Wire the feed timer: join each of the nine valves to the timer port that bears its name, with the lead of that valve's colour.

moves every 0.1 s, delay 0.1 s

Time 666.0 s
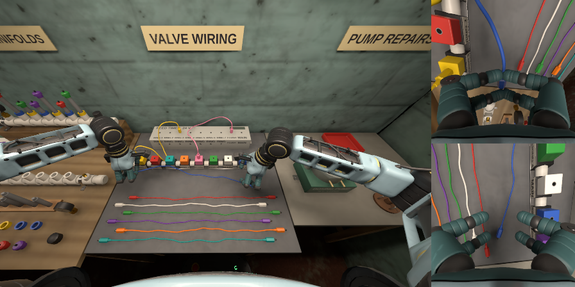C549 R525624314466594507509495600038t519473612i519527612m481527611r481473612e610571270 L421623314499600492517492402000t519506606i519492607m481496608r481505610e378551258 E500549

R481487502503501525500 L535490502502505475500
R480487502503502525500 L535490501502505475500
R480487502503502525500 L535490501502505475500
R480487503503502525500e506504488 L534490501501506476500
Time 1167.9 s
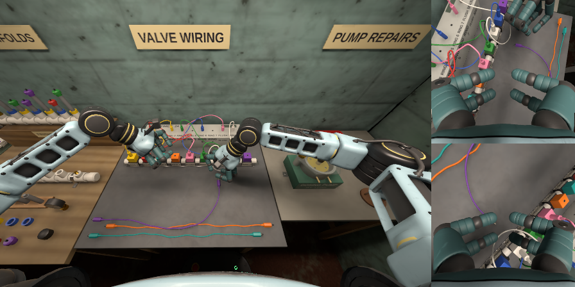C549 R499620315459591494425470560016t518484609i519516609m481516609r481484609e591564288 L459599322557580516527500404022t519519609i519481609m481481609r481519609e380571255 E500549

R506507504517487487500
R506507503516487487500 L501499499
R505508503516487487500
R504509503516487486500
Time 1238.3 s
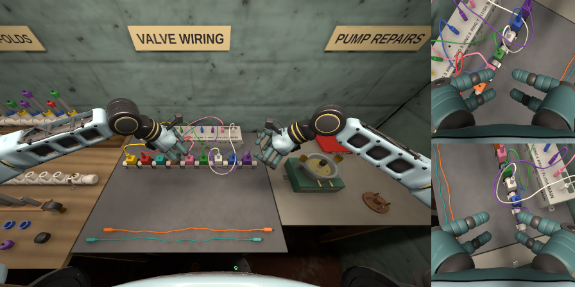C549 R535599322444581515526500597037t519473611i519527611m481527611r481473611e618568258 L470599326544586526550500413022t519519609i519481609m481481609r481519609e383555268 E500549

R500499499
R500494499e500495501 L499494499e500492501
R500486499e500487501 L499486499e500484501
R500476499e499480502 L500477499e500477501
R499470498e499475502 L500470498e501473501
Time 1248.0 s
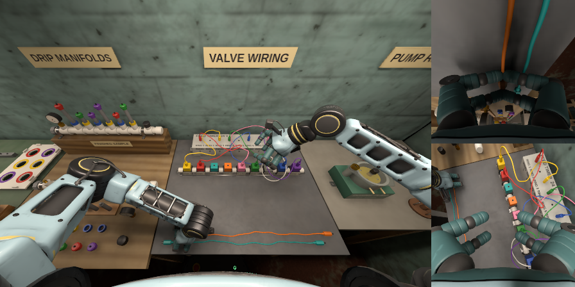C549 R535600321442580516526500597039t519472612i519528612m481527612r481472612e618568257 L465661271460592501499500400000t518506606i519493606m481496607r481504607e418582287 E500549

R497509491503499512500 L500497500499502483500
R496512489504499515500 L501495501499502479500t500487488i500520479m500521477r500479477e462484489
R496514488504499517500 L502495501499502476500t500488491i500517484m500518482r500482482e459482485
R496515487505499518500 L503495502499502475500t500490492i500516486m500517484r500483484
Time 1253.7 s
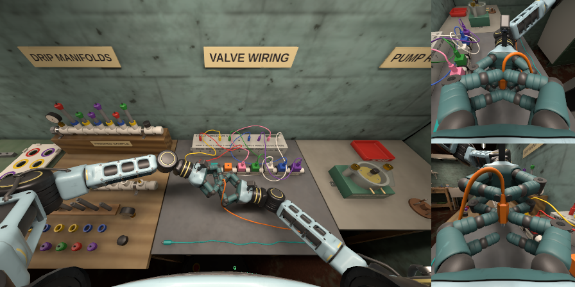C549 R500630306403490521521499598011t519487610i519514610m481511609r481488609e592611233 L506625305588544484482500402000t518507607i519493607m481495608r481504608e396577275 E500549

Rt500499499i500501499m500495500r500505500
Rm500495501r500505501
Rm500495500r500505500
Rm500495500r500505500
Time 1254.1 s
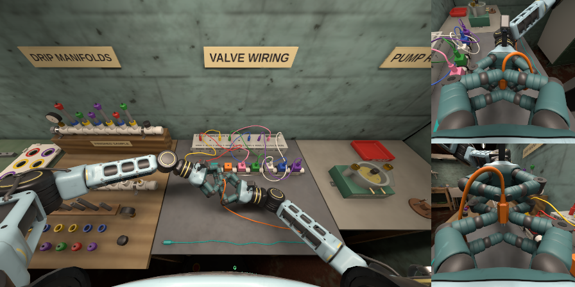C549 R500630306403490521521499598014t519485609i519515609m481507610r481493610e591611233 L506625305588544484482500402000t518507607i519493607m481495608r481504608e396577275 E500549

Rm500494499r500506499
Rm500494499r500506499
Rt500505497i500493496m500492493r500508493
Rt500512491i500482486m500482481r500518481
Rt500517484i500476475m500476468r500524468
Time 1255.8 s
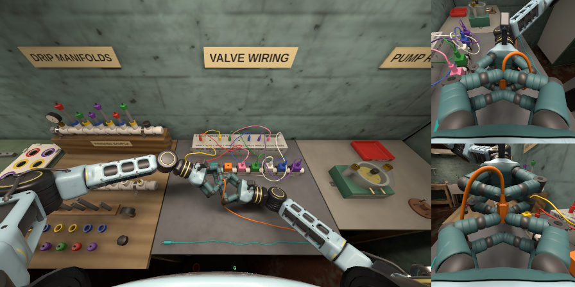C549 R501631306402496521521499598003t519490606i519510606m481504609r481495609e595608234 L506625305589544484482500402000t518507607i519493607m481495608r481505608e396577275 E500549

Lr500488490
hold
hold
hold
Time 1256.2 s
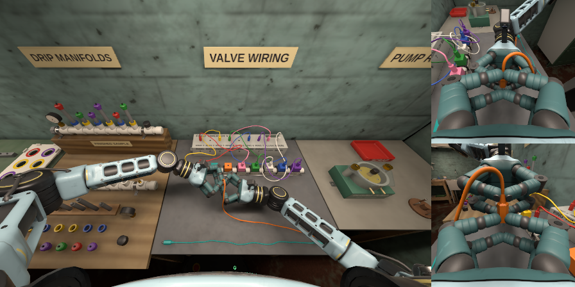C549 R501631306402499521521499598003t519490606i519510606m481504609r481495609e597608234 L506625305588544484482500402000t519507607i519493608m481495608r481505608e396577275 E500549

Lt500493495i500510491m500512490r500488490
Lt500499498i500504496m500505495r500495495
Lt500507501i500494500m500493500r500507499
Lt500512502i500489502m500487501r500514501
Lt500512502i500488502m500487501r500513501
Lt500507501
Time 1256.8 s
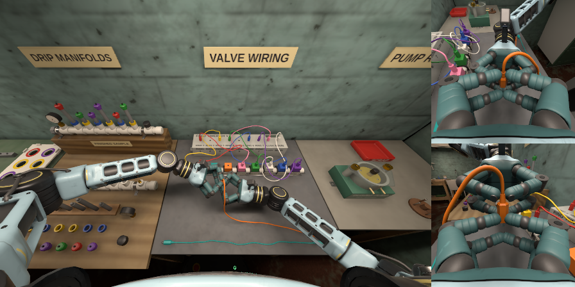C549 R501631306402499521521499598003t519490606i519510606m481504609r481495609e597608234 L506625305588544484482500402012t518515609i519486608m481488609r481513608e396577275 E500549

Li500496500
Li500499500
hold
hold
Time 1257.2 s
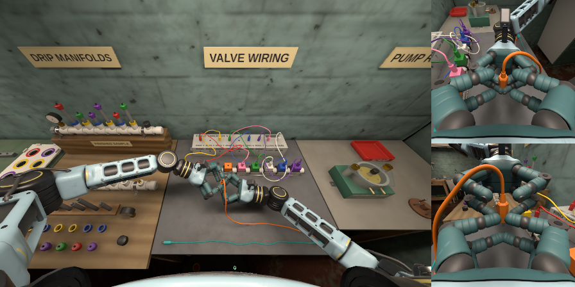C549 R501631306402499521521499598003t519490606i519510606m481504609r481495609e597608234 L506625305588544484482500402023t518520609i519481609m481481609r481519609e396577275 E500549

hold
hold
hold
L501500499
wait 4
L499499499500499502500
L499499499500497505500
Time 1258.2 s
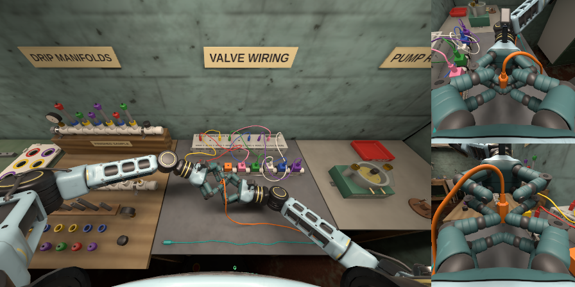C549 R501631306402499521521499598003t519490606i519510606m481504609r481495609e597608234 L506625305588544484482500402023t518520609i519481609m481481609r481519609e396577275 E500549

L498499499500495510500
L498499498500492515500
L498498498500490519500
L497498497499489521500
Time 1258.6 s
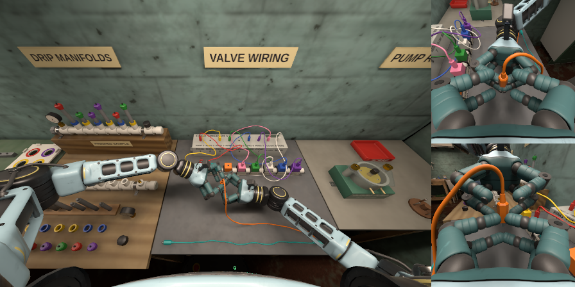C549 R501631306402499521521499598003t519490606i519510606m481504609r481495609e597608234 L506625305584554489488498401023t518520609i519481609m481481609r481519609e395569278 E500549

L497498497499489522500
L496498498499488522500
L496498498499488522500
L496499499500487522500e524461518
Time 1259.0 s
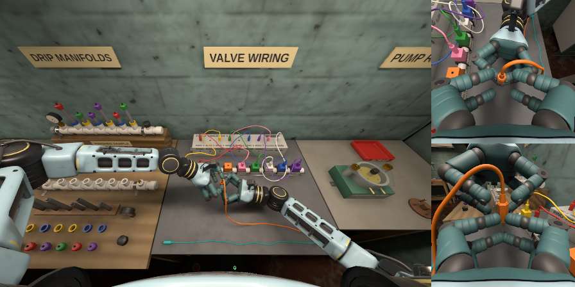C549 R501631306402499521521499598003t519490606i519510606m481504609r481495609e597608234 L504625304569572498501496400023t518520609i519481609m481481609r481519609e400554285 E500549

L497499499500487522500e527467517
L497500499500487522500
L498500499500488522500
L497502499500488522500
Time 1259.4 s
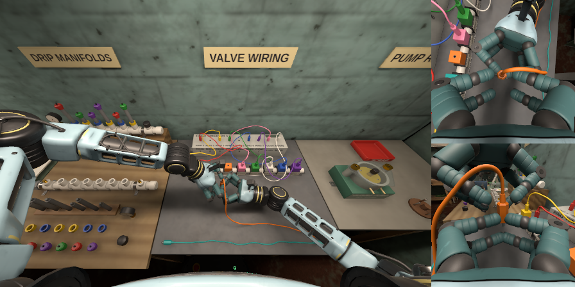C549 R501631306402499521521499598003t519490606i519510606m481504609r481495609e597608234 L503626304550587506516497401023t518520609i519481609m481481609r481519609e408545290 E500549

L497502498500488521500
L498502498500490518500
L498501498500492514500e527490508
hold
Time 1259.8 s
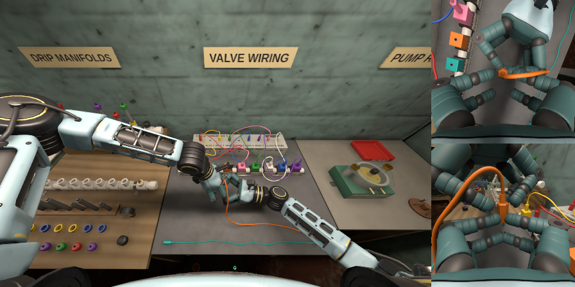C549 R501631306402499521521499598003t519490606i519510606m481504609r481495609e596608234 L502627304529595510528502404023t518520609i519481609m481481609r481519609e418541294 E500549

hold
L499500499
Lt500499500
hold
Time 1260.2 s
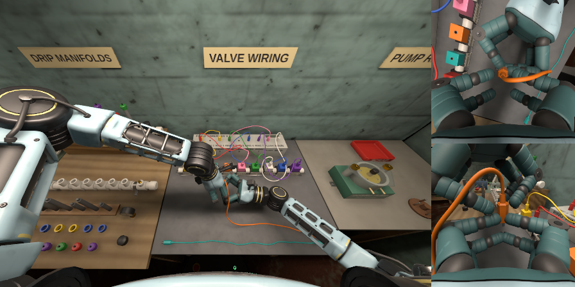C549 R501631306402499521521499598003t519490606i519510606m481504609r481495609e596608234 L501627304523597511531503405022t518519609i519481609m481481609r481519609e420540294 E500549

Lt500497500i500502500m500502500r500497500
Ri500479479m500476470r500524470 Lt500495500i500505500m500505500r500495500
Lt500495500r500495500
Lt500495500i500505500m500505500r500495500
Lt500495500i500505500m500505500r500495500
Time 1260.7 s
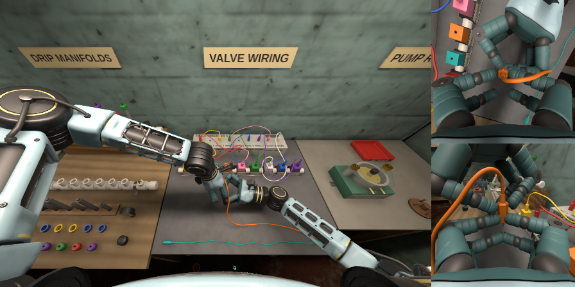C549 R501631306402499521521499598003t519490606i519509606m481504609r481495609e596608234 L501627304523597511531503405012t518514609i519485609m481485609r481514609e420540294 E500549

Lt500495500i500505500m500505500r500495500
Lt500501500i500499500m500505500r500495500
Li500499499m500505500r500495500
Lt500501499m500505500r500495500
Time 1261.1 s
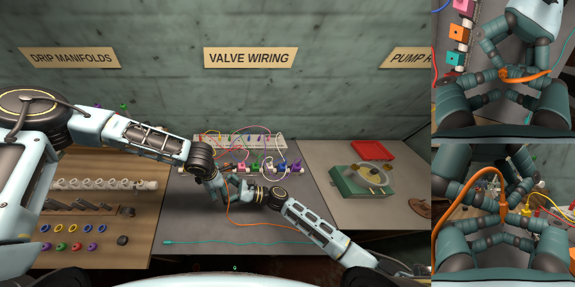C549 R501631306402499521521499598003t519490606i519509606m481504609r481495609e596608234 L501627304523597511531503405011t518513610i519486610m481491609r481509609e420540294 E500549

Lm500505500r500495500
Lm500505500r500495500
Lm500505500r500494500
Lm500506499r500494499
Lt500495497i500508496m500509493r500491493
Lt500488491i500518486m500519481r500482481
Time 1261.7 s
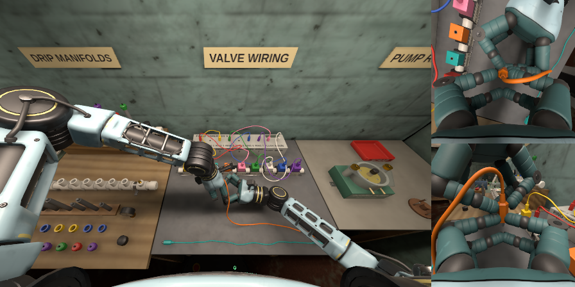C549 R501631306402499521521499598003t519490606i519509606m481504609r481495609e596608234 L501627304523597511531503405010t519513609i519486609m481494612r481505612e420540294 E500549

Lt500483484i500524475m500524468r500476468
Lt500483483i500524474m500525467r500475467
Lt500483485i500523475m500524469r500476469
Lt500484485m500524470
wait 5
L499498499
hold
hold
Rt500514488i500480480m500477472r500523472
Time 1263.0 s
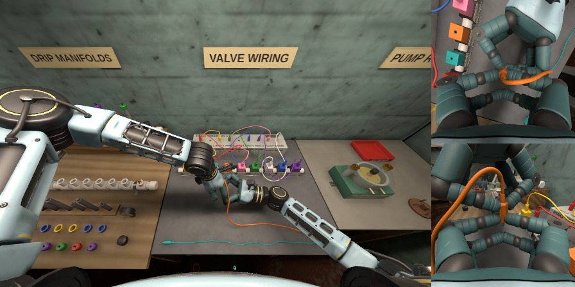C549 R501631306402499521521499598003t519490606i519509606m481504609r481495609e597608234 L501627304523597511531503405006t519511607i519489607m481495609r481504610e420540294 E500549

Rt500506495i500489490m500487485r500514485
Rt500492502i500506501m500508498r500492498
Rt500484505i500517505m500522502r500479502
Rt500482505i500520505r500479503
Rm500517503
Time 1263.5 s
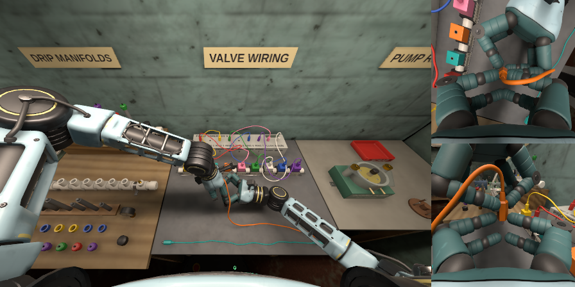C549 R501631306402499521521499598028t519477610i519521610m481519610r481481610e597608234 L501627304523597511531503405005t519511607i519489607m481495609r481504610e420540294 E500549

Rt500496501i500507501r500492501
hold
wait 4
R501499499
R504499499
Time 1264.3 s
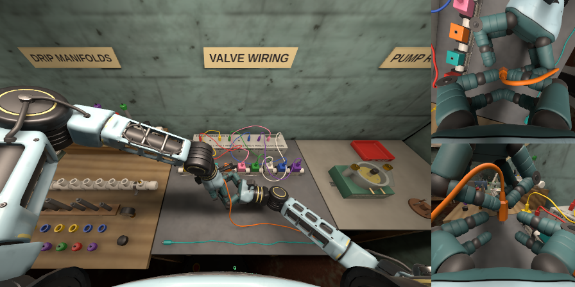C549 R501631306402499521521499598038t519473611i519527611m481527611r481474611e597608234 L501627304523597511531503405005t519511607i519489607m481495609r481504610e420540294 E500549

R509498498 L500499499
R517496497
R527491497 L500499500
R537483498 L499498501500499500500
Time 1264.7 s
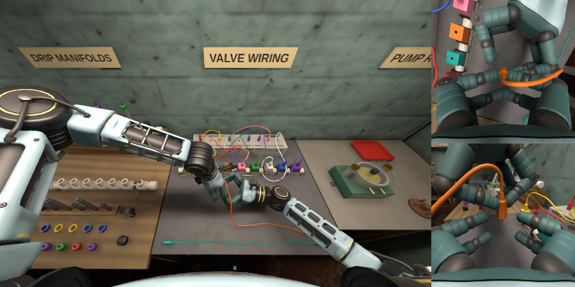C549 R505630305402499521521499598038t519473611i519527611m481527611r481474611e599606233 L501627304523597511531503405005t519511607i519489607m481495609r481504610e420540294 E500549

R543476500500500499500 L498495505500497500500
R544473502499500496500 L496490512500493500500
R538473505498500492500e535464503 L494485520500488500500
R528478508497500486500e533461512 L491479529500483500500
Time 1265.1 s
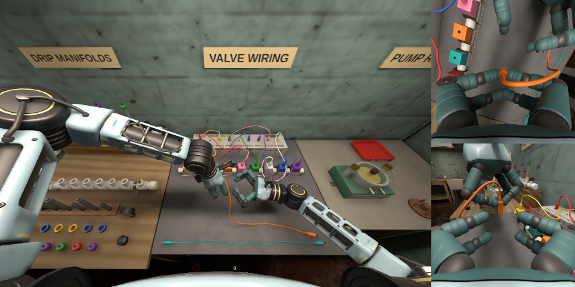C549 R518623306402502521521499598038t519473611i519527611m481527611r481474611e609597231 L500625307523597512535503406005t519511607i519489607m481495609r481504610e419539294 E500549

R519483511496500481500 L489475536500479499500
R512487513495501478500 L488471541500477499500e496489496
R509489514494501477500 L487472544500476499500e499489497
R508491514494502476500 L487477546500476500500e502492499
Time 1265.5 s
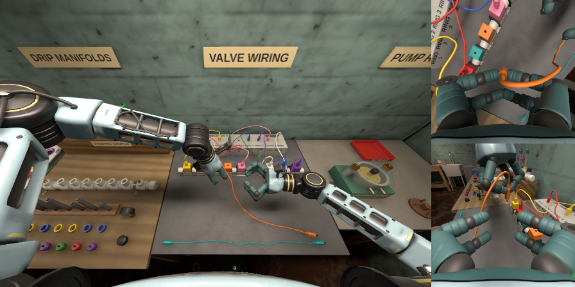C549 R525618310405523521521499598038t519473611i519527611m481527611r481474611e618583237 L497617318520597516555502417005t519511607i519489607m481495609r481504610e417536292 E500549

R509491515494502475500 L488485548500477499500e505497501
R508491515494502475500 L489497551500479499500
R508491515494502475500 L489508555501481499500
R508492515494502475500 L489517557501483500500
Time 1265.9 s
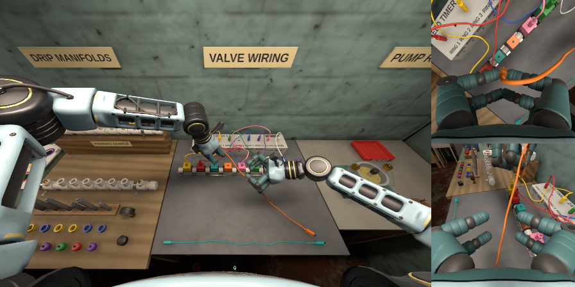C549 R528616314415549519522500597038t519473611i519527611m481527611r481474611e620575245 L494613335517597520574501433005t519511607i519489607m481495609r481504610e419537293 E500549

R507492516494502475500 L488523559501484500500
R507492515494503476500 L488526559501485500500e527526510
R506493514495503478500 L489528557501486500500e532527509
R505494511496502482500 L491529551501487500500
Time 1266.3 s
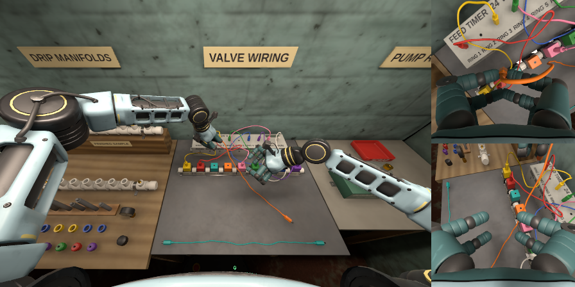C549 R530615319432571517524500597038t519473611i519527611m481527611r481473611e618574253 L490620354513597522585501447005t519511607i519489607m481495609r481504610e427545296 E500549

R503495508497501486500 L494530541501490500500
L496531529502493500500
L498530518
L500525510
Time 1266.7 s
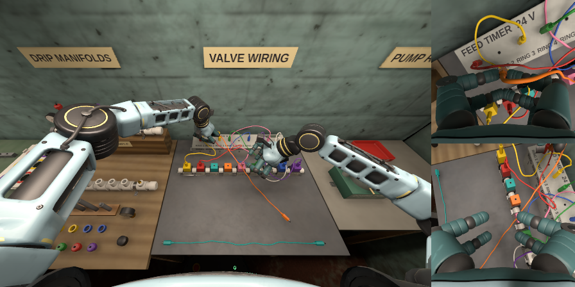C549 R532614322443581515526500597038t519473611i519527611m481527611r481473611e616575258 L488630367510597523590501457005t519511607i519489607m481495609r481504610e437554298 E500549

L500518505
L500511501
hold
R499499499
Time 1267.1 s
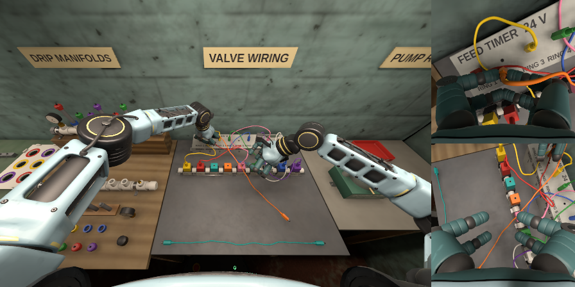C549 R532614322444581515526500597038t519473611i519527611m481527611r481473611e615575258 L488636369510597524591501458005t519511607i519489607m481495609r481504610e439558298 E500549

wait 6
R498499499
hold
hold
hold
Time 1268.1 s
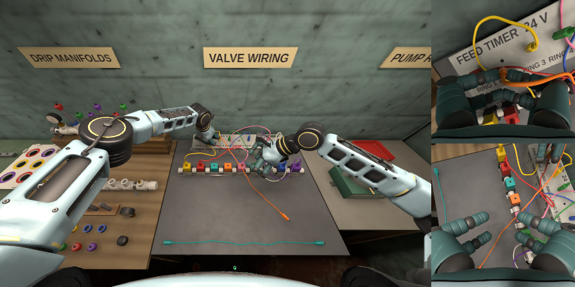C549 R532614322443581515526500597038t519473611i519527611m481527611r481473611e615575258 L489636369510596524590502457005t519511607i519489607m481495609r481504610e439558298 E500549

L499501501
L500502504500500499500
L501504507
L502506509
L502508507
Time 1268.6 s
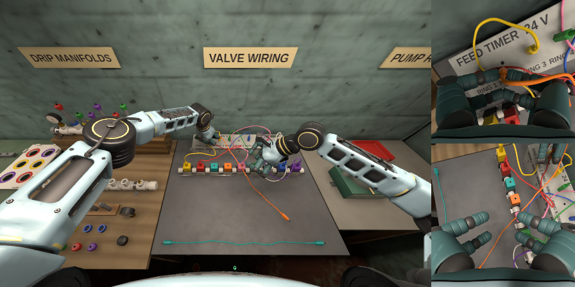C549 R532614322443581515526500597038t519473611i519527611m481527611r481473611e615575258 L489637371510596524590501457005t519511607i519489607m481495609r481504610e443560297 E500549

L501510504
L500510502500500499500
L499511500
L499511499
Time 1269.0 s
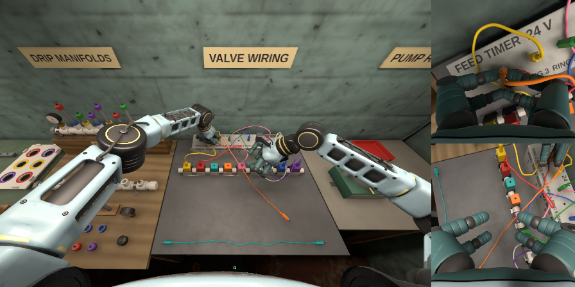C549 R532614322443581515526500597038t519473611i519527611m481527611r481473611e615575259 L490639373510596525591501458005t519510606i519489607m481495609r481504610e447563297 E500549

L499510499
hold
L499506498
hold
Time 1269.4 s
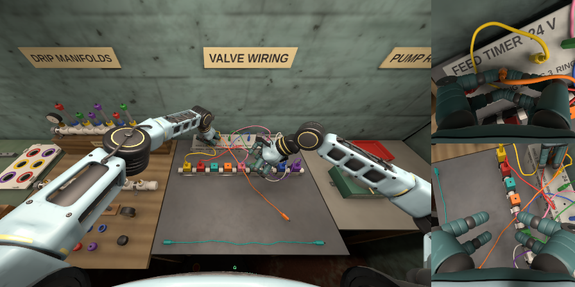C549 R532614322443581515526500597038t519473611i519527611m481527611r481473611e615575259 L489642374510596525591501458005t519510606i519489607m481495609r481504610e448565297 E500549

hold
hold
L499502498
L499503498
L499505498
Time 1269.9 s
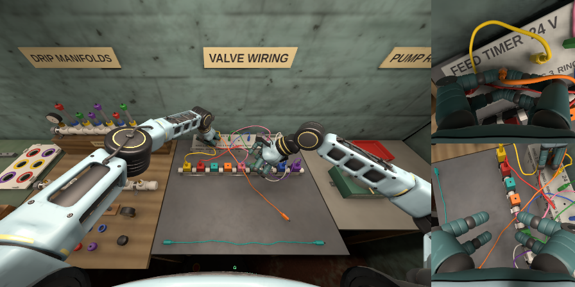C549 R532614322443581515526500597038t519473611i519527611m481527611r481473611e615575259 L489642374510596525591501458005t519510606i519489607m481495609r481504609e448565296 E500549

L499508498
L499510498
L499511498
hold
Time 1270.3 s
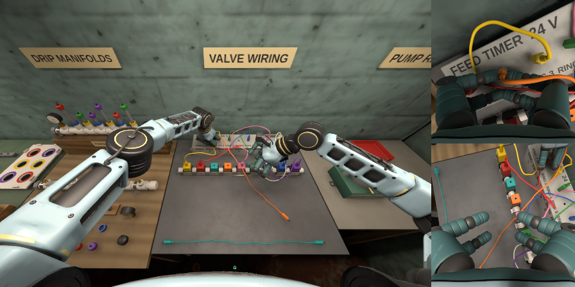C549 R532614323443581515526500597038t519473611i519527611m481527611r481473611e615575259 L490642374510596525591501458005t519510606i519489607m481495609r481504609e449566297 E500549

hold
L499508498
L499506498
L499502498
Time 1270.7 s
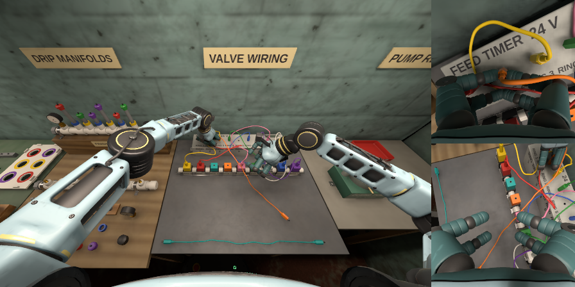C549 R532614323443581515526500597038t519473611i519527611m481527611r481473611e615575259 L489642374510596525591501458005t519510605i519488607m481495609r481504609e450566297 E500549

L499500498
hold
hold
hold
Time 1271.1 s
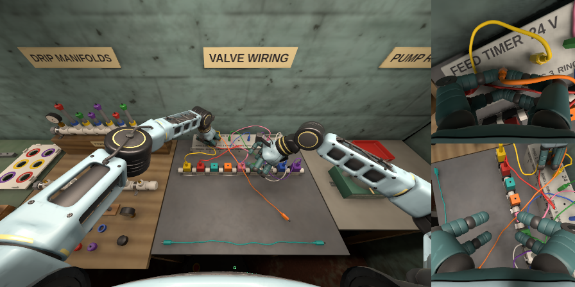C549 R532614322443581515526500597038t519473611i519527611m481527611r481473611e615575258 L490642373510596524591501458005t519510606i519488607m481495609r481504609e448565296 E500549

hold
R502502496499502498500t500507498i500492498m500492498r500507498 Lt500486488i500522477m500523472r500478472
R506505492497503496500t500510498i500490498m500490498r500509498 Lt500493494i500515487m500513484r500487484
R512510487495505492500r500509498 Lt500503501i500501498m500496496r500505496
R516514482492507489500t500501498i500492497m500492497r500503497 Lt500509503i500493502m500486500r500515500
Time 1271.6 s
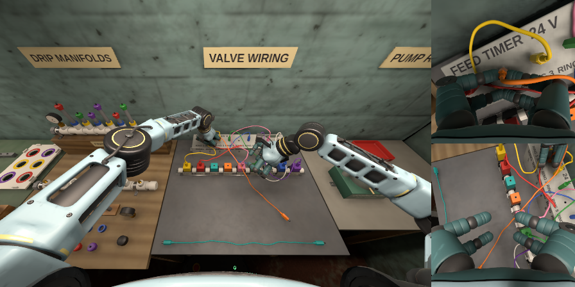C549 R533615321446583515528501596024t519480610i519520610m481520610r481479610e616574257 L490642373510596524591501458006t519511606i519488607m481495609r481505609e448565296 E500549

R520518477491509486500t500506495i500486492m500486492r500511492 Lt500509503i500492502
R523520474489511484500t500504498i500496497m500496497r500505497 L499500498t500508503i500492502
R524521472489511483500t500508496i500493495m500493495r500510495 L498498498t500503501i500493502
R525522472488511482500t500499503i500506504m500506504r500497504 L498496498t500500501
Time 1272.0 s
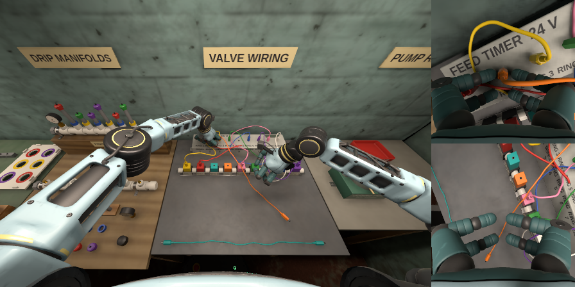C549 R540621314460591511538506592009t519485606i519510605m481510605r481487605e618572255 L490642373510596524590501457023t519520609i519481609m481483609r481517609e448565296 E500549

R525522472488511482500 L497491496t500499500
R525522472488511482500 L496484493t500499500m500499500
R526522471488511482500 L493475488i500499500e473475506
R526522471488511482500 L491467482i500501500
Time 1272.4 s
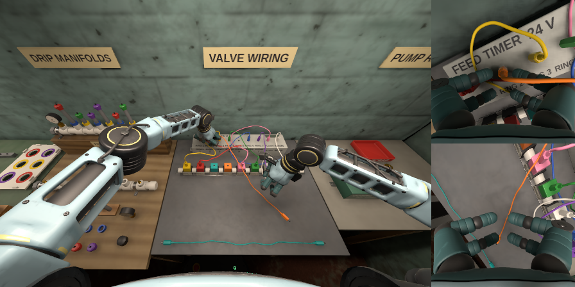C549 R549628305479598502550509586015t519484609i519515608m481515608r481485609e618572253 L489639372511596524590501457025t519520609i519478610m481481609r481519609e443561297 E500549

R526522471488511482500 L490459477i500502500
R525522472488511482500 L489452475499500500500i500503500
R525523473488512482500 L489446475
R524525474488512482500 L489444476499501500500e469464493
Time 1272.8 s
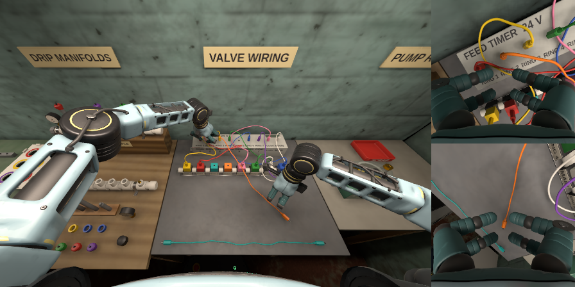C549 R558635296498600490562509578016t519484609i519516609m481516609r481484609e618573253 L486626366511596525591501458023t519519609i519480610m481481609r481519609e430548297 E500549

R523526475488511482500 L489449475500504499500e468467490
R521528477488511482500 L488458473501508497500e466473488
R519527479489510483500 L487473470502513496500
R516526481490510484500 L486487467504517494500
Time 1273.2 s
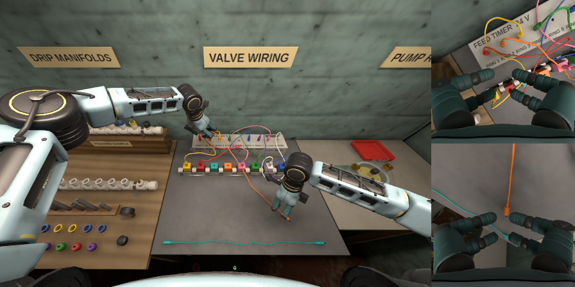C549 R566644288515596476573505568016t519484609i519516609m481516609r481484609e616577254 L483611358514596525588500453023t519519609i519481610m481481609r481519609e419539294 E500549

R513521485492508487500 L486497465505520493500
R509516488494506490500 L486502464505522492500
R506509493 L486504464505523492500
R502505496 L487505464506523492500
